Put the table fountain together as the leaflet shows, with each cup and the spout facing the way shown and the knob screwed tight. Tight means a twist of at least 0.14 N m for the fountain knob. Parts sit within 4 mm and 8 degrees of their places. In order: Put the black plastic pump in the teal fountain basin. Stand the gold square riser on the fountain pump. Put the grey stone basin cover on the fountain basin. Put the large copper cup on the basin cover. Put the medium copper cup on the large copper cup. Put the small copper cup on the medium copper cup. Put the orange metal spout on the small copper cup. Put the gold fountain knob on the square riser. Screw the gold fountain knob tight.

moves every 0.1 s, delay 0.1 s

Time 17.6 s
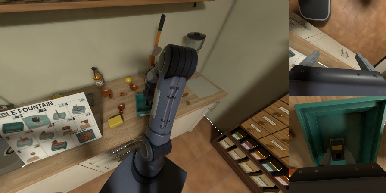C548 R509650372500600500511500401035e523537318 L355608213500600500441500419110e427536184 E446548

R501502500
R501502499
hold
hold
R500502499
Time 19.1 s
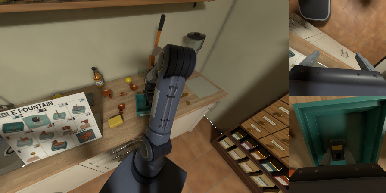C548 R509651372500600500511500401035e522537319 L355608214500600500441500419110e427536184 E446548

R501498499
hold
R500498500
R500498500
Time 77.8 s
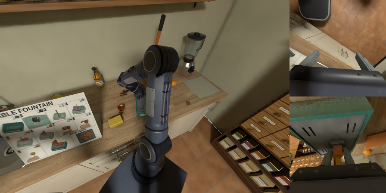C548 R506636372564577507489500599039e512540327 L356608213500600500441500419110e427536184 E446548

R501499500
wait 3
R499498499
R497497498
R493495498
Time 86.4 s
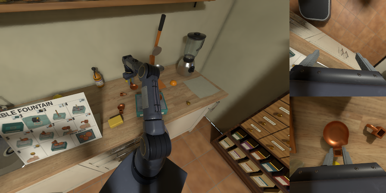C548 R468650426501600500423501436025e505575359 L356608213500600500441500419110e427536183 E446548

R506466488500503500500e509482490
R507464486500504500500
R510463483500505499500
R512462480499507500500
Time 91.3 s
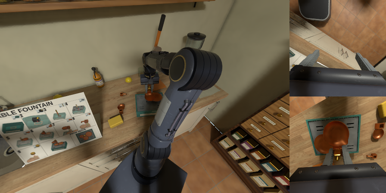C548 R507621372501600499401501489025e529533303 L355608213500600500441500419110e427536184 E446548

R500512499500501500500
R500508499
R501506499
R501504499
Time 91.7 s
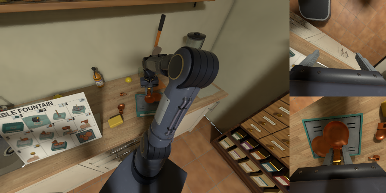C548 R506626372501600499401501490025e528534306 L355608213500600500441500419110e427536184 E446548

R501503499
R501502499
hold
hold
R501501499500500500519
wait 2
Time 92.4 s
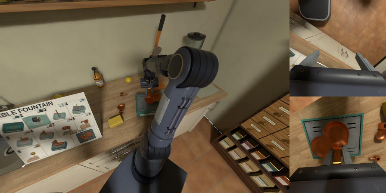C548 R507627372500600500401500490025e528534306 L355608213500600500441500419110e427536184 E446548

hold
R501500499
hold
hold
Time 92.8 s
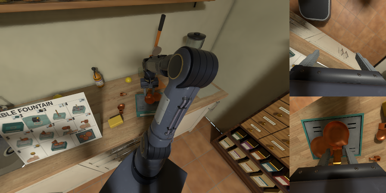C548 R507628372501600499401501490044e528534306 L355608213500600500441500419110e427536184 E446548

hold
R501497500
R501493501
R500487501
R499481500
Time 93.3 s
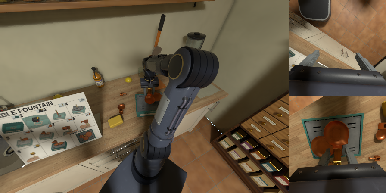C548 R507626373501600500401501490044e528534306 L355608213500600500441500419110e427536184 E446548

R499475501
R499471502
R498469502
R495471501
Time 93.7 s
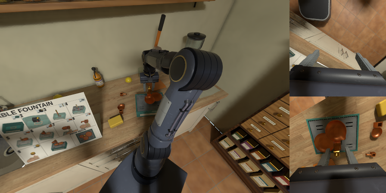C548 R506616373501600500401500490044e529533303 L355608213500600500441500419110e427536184 E446548

R489474499
R482480496500499500500
R475488493500498500500
R470494490500497500500
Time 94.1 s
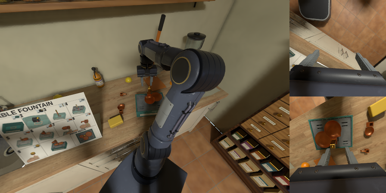C548 R501606373501600500401501490044e529533302 L355608213500600500441500419110e427536184 E446548

R467502488500497500500
R465509486
R464515485500498501500
R465518484500498501500
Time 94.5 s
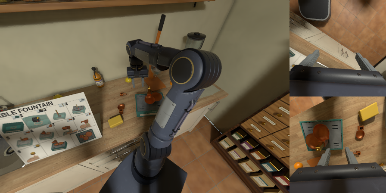C548 R487606369501600500401501486044e529534304 L355608213500600500441500419110e427536184 E446548

R466522484
R469525485
R470527486
R470528486
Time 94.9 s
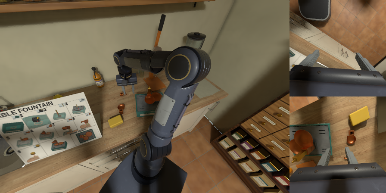C548 R473615362501600500401501484044e527535311 L355608213500600500441500419110e427536184 E446548

R471528488e490508526
R474528490
R480528492
R486527492
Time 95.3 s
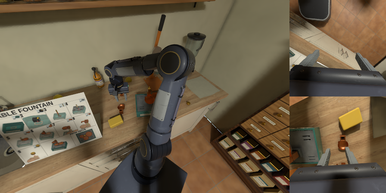C548 R460628358501600500401501484044e523538322 L355608213500600500441500419110e427536184 E446548

R492527495
R497526497
R499522498
R500517499
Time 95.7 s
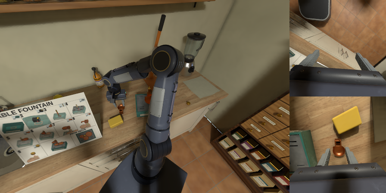C548 R456639355501600500401500484044e518542328 L356608213500600500441500419110e427536184 E446548

R501511499
R501507499
R501503499
hold
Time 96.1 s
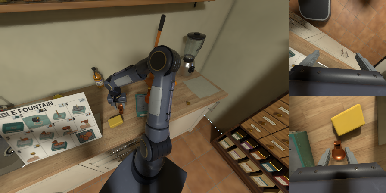C548 R456645355500600500401500484044e516543331 L356608213500600500441500419110e427536184 E446548

hold
R501501499
R501503499
R501506499
R501508499500499500500
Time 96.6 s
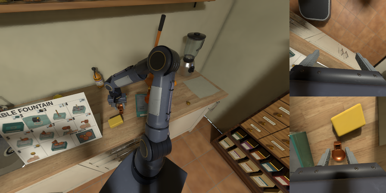C548 R456646355500600500401500484044e516543331 L356608213500600500441500419110e427536184 E446548

R501511499
R501512499
R501512499
R501510499
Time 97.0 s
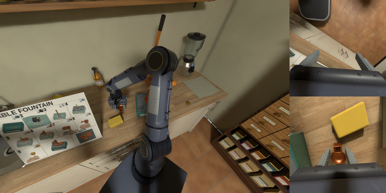C548 R456651355500600500401500483044e515545334 L356608213500600500441500419110e427536184 E446548

R501507499
R501504499
hold
hold
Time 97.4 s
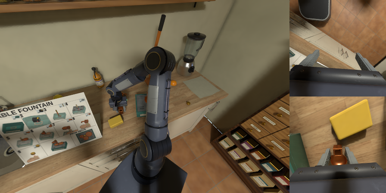C548 R456654355500600500401500483044e514546335 L356608213500600500441500419110e427536184 E446548

hold
R501499499501500500460
R501499499501500500460
R501500500500500500460
R501500500
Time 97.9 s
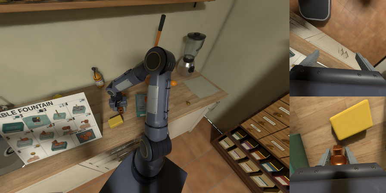C548 R456654354500600500401500483044e513546335 L356608213500600500441500419110e427536184 E446548

R501499500500500500468
hold
hold
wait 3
R500497499
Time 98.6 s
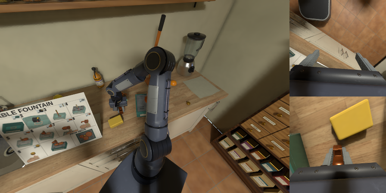C548 R456654355500600500401501483025e513546335 L356608213500600500441500419110e427536184 E446548

R500494500500499500500
R500488500500498500500
R501483500500498500500
R502477500501496500500
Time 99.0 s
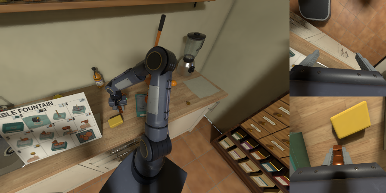C548 R456651355501600500402501482025e514545334 L356608213500600500441500419110e427536184 E446548

R503473500501494500500
R505469501500491500500
R508467503500489500500
R511466505500485500500
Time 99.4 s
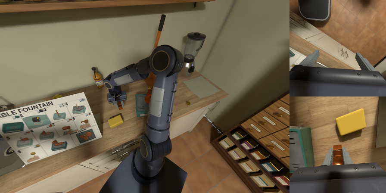C548 R457639355500600501404501472025e518541328 L356608213500600500441500419110e427536184 E446548

R514465505500483500500
R515465506500482500500
R515465506500482500500
R515465505500481500500
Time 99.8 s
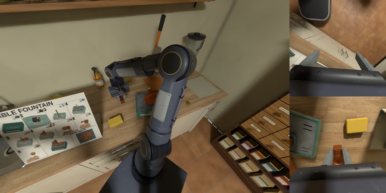C548 R463625358500600501414500449025e524538319 L356608213500600500441500419110e427536184 E446548

R515464504500481500500
R516464504500481499500
R516465505500481499500
R518468505500481500500
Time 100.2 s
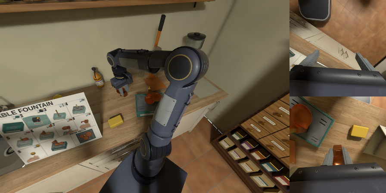C548 R469610360500600501431501427025e527535311 L356608213500600500441500419110e427536184 E446548

R520472506500482500500
R522479507500482500500
R525485508500481500500
R529493508500482500500
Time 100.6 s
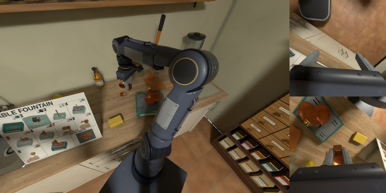C548 R477599363499600501454500411025e529534305 L355608213500600500441500419110e427536184 E446548

R532497508500482499500
R534499509501482499500
R535499511501481500500
R535501511500481500500
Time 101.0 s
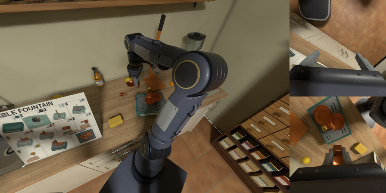C548 R490598366500600501478501402025e530533300 L355608213500600500441500419110e427536184 E446548

R532502510500482500500
R529503509500484500500
R525504507500486500500
R518506505500490500500
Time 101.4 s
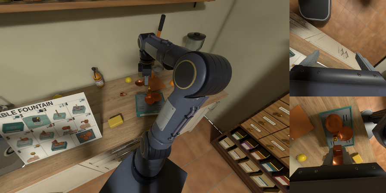C548 R503599371499600500503500400025e530533298 L355608213500600500441500419110e427536184 E446548

R512508503501493500500
R506509501
R503509500
R501509500
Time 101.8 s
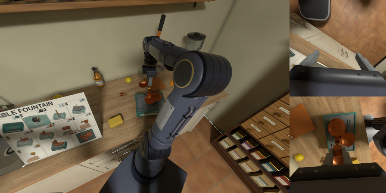C548 R507603372499600501512501401025e530533298 L355608213500600500441500419110e427536184 E446548

R501508500
R500505500500500500500
R500503499
hold
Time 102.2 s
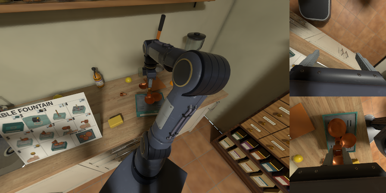C548 R507606372499600501512501401025e530533299 L355608213500600500441500419110e427536184 E446548

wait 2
R501500500
R501501500
R501502500
R501504499
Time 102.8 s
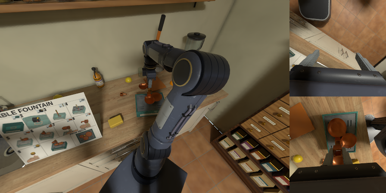C548 R507607372499600501512501401025e530533299 L355608213500600500441500419110e427536184 E446548

R501505499
R500506499
R500507500
R501509500
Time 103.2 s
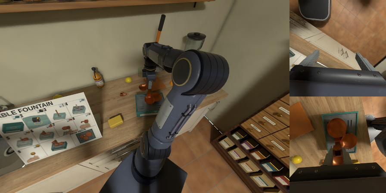C548 R507609372499600501512501401025e530533299 L355608213500600500441500419110e427536184 E446548

R501511499
R501512499
R500513499
R500513499
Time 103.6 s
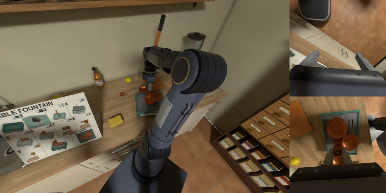C548 R507614372499600501512501401025e529533301 L355608213500600500441500419110e427536184 E446548

R500511499
R501509499
R501506499
R501504499
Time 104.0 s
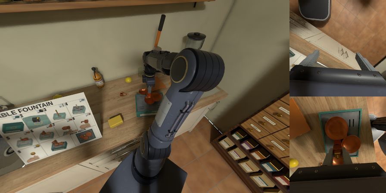C548 R507619372499600501512501401025e529533302 L355608213500600500441500419110e427536184 E446548

R501503499
R501502499
hold
hold
R501500499499500500519
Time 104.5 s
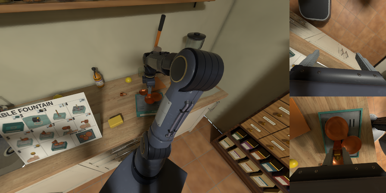C548 R507620372499600501512501401025e529533303 L355608213500600500441500419110e427536184 E446548

hold
R501500500
hold
hold
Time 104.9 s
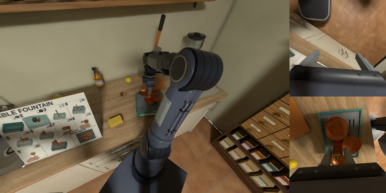C548 R507620372499600500512500401042e529533303 L355608213500600500441500419110e427536184 E446548

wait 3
R501496499
R501493499
R500488500
R500483500
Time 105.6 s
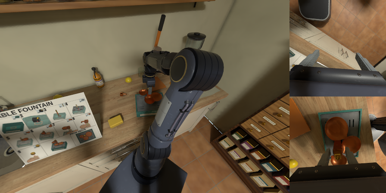C548 R507619372499600500512500401044e529533303 L355608213500600500441500419110e427536184 E446548

R500478500
R499476501
R494476504
R488479508
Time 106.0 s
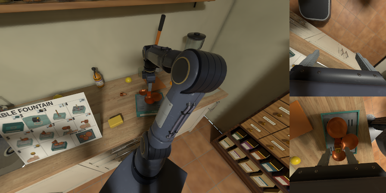C548 R506611373499600500512500401044e529533301 L355608213500600500441500419110e427536184 E446548

R481485512
R476490515
R471496517
R467502518
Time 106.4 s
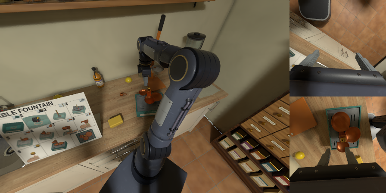C548 R499604378499600500512500401044e529534306 L355608213500600500441500419110e427536184 E446548

R466510516501501500500
R467516514e493511529
R466521513500501500500
R467525514500502500500
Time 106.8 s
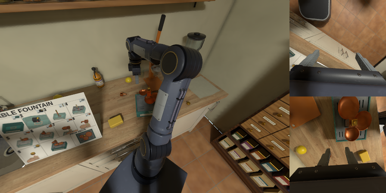C548 R484608385500600500511500401044e525538319 L355608213500600500441500419110e427536184 E446548

R463527513
R465527511
R466527511500501501500
R467527512500502500500
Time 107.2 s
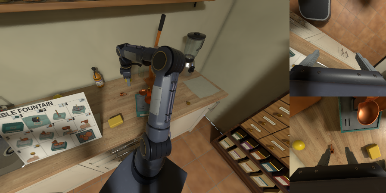C548 R470619391500600500509500400044e519544332 L356608213500600500441500419110e427536183 E446548

R472527512
R477526509
R483526506
R487526504
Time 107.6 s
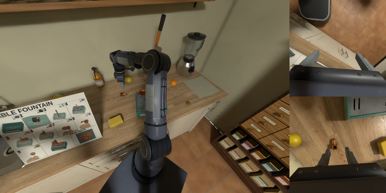C548 R457630395501600500507499400044e510552342 L356608213500600500441500419110e427536183 E446548

R490526504
R491526504
R493522503
R495517502
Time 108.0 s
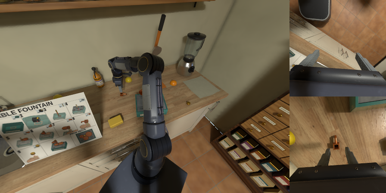C548 R452642398501600500507500400044e506557347 L356608213500600500441500419110e427536183 E446548

R497511501
R498506501
R499502500
hold
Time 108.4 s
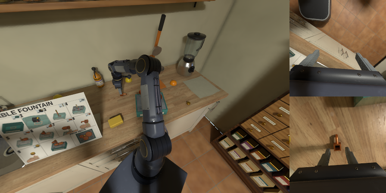C548 R450647399500600500507500400044e504560349 L356608213500600500441500419110e427536183 E446548

hold
R501501499
R501503499
R501506499
R501508499500501501500
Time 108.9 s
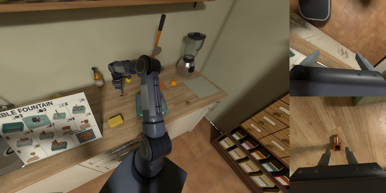C548 R450648399500600500507500400044e503560350 L356608213500600500441500419110e427536183 E446548

R501511499
R500512500
R500512500501500500500
R500511500
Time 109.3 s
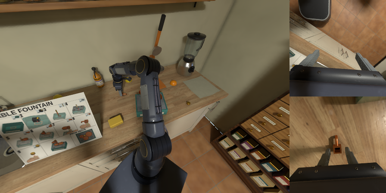C548 R450653398500600500507500400044e503562351 L356608213500600500441500419110e427536183 E446548

R501508499
R501504500
hold
hold
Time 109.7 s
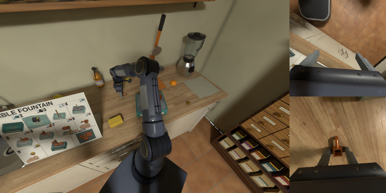C548 R450657399500600501507501400044e502563352 L356608213500600500441500419110e427536183 E446548

R500499499
hold
R500499499500500500460
R501499499500500500460
R501499499500500500460
R501499499500500500466
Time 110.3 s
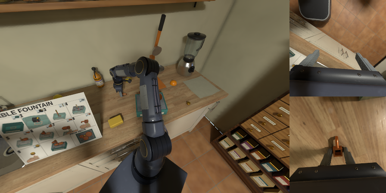C548 R450657399500600501507501400027e502563352 L356608213500600500441500419110e427536183 E446548

hold
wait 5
R501497499500502500500
R501494499500503500500
R502488499500506501500
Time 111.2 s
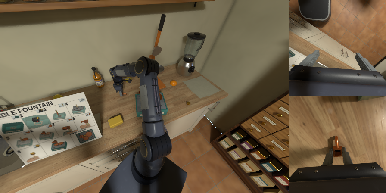C548 R450656399500600500505500400025e502563352 L356608213500600500441500419110e427536183 E446548

R502483499500508501500
R503479498500512500500
R504477497500514500500
R507476496501516500500
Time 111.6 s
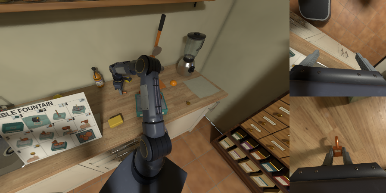C548 R451649398499600500491500400025e503560349 L356608213500600500441500419110e427536183 E446548

R509478495500517500500
R510478495500518500500
R511478495500518500500
R512478495500519500500
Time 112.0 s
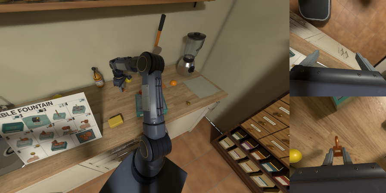C548 R454640397499600501466501406025e506554344 L356608213500600500441500419110e427536183 E446548

R512479494499519500500
R511479494500519500500
R511478494500519500500
R511479494500518500500
